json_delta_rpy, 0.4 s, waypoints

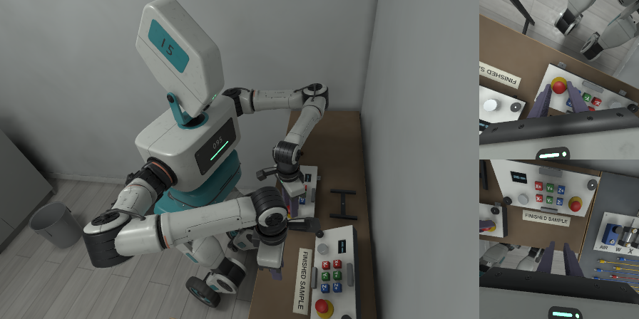R 468 -231 169, 0 0 -100, 31 -95 0, 23. L 379 29 61, 0 0 -100, -77 63 0, 40. Base. Camera 664 -516 868, -48 57 -67, 84 53 -16

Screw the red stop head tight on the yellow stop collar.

{"right": {"position": {"x": -0.2, "y": 0.5, "z": 0.0}, "rotation": {"roll": -0.1, "pitch": 0.0, "yaw": 0.1}}, "left": {"position": {"x": -0.3, "y": 0.1, "z": 0.4}, "rotation": {"roll": 0.0, "pitch": 0.0, "yaw": 23.8}, "grip": 0.17}, "base": {"forward": 0.0, "left": 0.1, "turn_left": 0.0}}
